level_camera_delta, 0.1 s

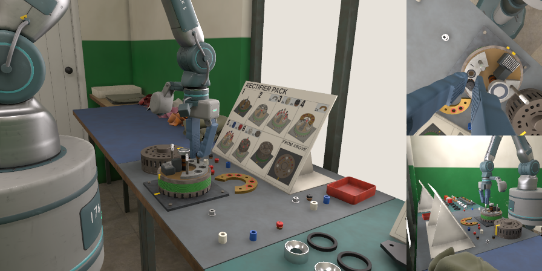R -18 280 815, 0 100 0, -77 0 64, 13. Camera 399, 0 27 96, 100 0 0

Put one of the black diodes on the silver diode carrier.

R500516499500500500495
